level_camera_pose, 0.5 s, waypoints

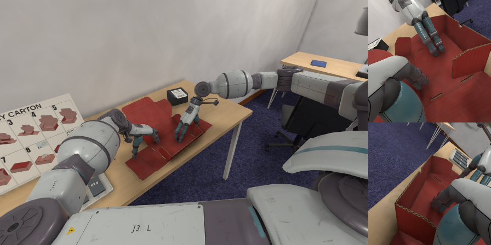R 19 640 709, -4 100 -1, -68 -4 -73, 119, tips 21 -16 150, 30 130 153, 6 131 155. L -195 630 593, -2 100 0, -66 -1 -75, 119, tips 21 14 152, 30 -130 153, 8 -130 154. Base. Camera 1480, 0 62 78, 100 1 0
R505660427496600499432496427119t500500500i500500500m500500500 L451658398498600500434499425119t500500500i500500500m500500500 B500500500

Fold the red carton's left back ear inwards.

R505666427498600498432497427110t502508503i500501500m499497502 L450659396499600500435499424119m495497500
